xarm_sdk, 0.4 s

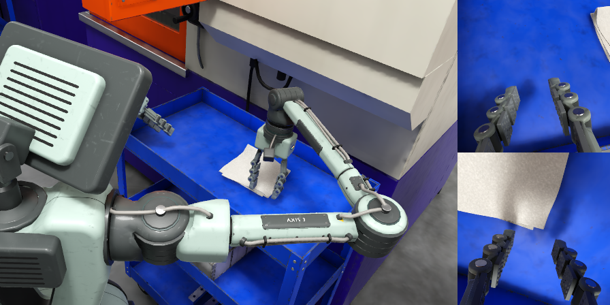R 403 -442 774, -5 4 -100, -54 -84 -1, 50. L 599 -169 800, 29 -58 -76, -68 -69 26, 40. Camera -370 -254 1450, 80 -9 -60, -4 -99 10
right.set_servo_cartesian([402.9, -442.4, 773.6, -179.4, 3.7, -32.9])
right.set_gripper_position(368)
left.set_servo_cartesian([599.0, -169.0, 800.4, 161.0, -36.3, -33.2])
left.set_gripper_position(293)

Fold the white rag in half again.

right.set_servo_cartesian([405.6, -441.7, 771.8, -178.0, 3.8, -31.2])
right.set_gripper_position(170)
left.set_servo_cartesian([599.0, -169.1, 800.3, 161.0, -36.3, -33.2])
